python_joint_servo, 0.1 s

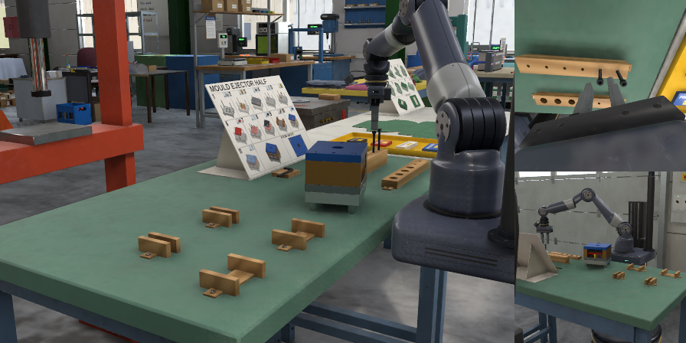R joints 51 52 52 0 76 -71, 429 -456 981, 0 0 -100, 34 -94 0, 28. Torso joints 513. Base. Camera -176 1190 1252, 52 -82 -23, -85 -53 -1
arm.servo_j([0.890, 0.906, 0.914, -0.004, 1.323, -1.240])
arm.gripper.move(0.028)
torso.move(0.513)
base.move(0.000, 0.000, 0.000)

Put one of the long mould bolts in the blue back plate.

arm.servo_j([0.889, 0.913, 0.925, -0.003, 1.304, -1.240])
